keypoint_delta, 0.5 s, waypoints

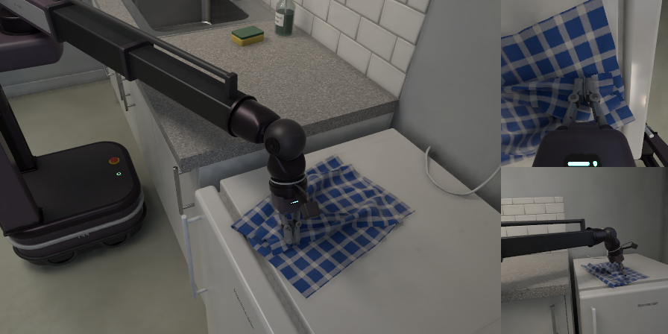R 95 597 474, 13 93 -34, -93 -1 -37, 2. Camera 1473, 2 66 75, 100 -3 0

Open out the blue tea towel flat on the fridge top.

R508495491513486475523486476
